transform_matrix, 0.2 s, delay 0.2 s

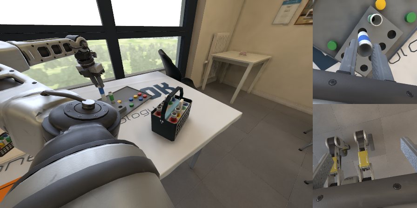R 351 -198 1047, 0 0 -100, 0 -100 0, 110. L 100 696 936, 14 15 -98, 72 -69 -1, 23. Base. Head 58 36. Camera 86 74 1192, 43 69 -59, 85 -53 0
right matrix: 1.000 0.000 0.000 0.351 0.000 -1.000 -0.001 -0.198 0.000 0.001 -1.000 1.047; gripper: 0.110
left matrix: 0.680 0.720 0.139 0.100 0.703 -0.694 0.153 0.696 0.207 -0.006 -0.978 0.936; gripper: 0.023
base: 0.000 0.000 0.000
head: 1.012 0.627

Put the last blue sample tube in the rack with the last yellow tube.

right matrix: 1.000 0.000 0.000 0.351 0.000 -1.000 0.000 -0.198 0.000 0.000 -1.000 1.047
left matrix: 0.643 0.754 0.135 0.108 0.737 -0.657 0.159 0.690 0.209 -0.003 -0.978 1.000; gripper: 0.000
head: 1.010 0.627
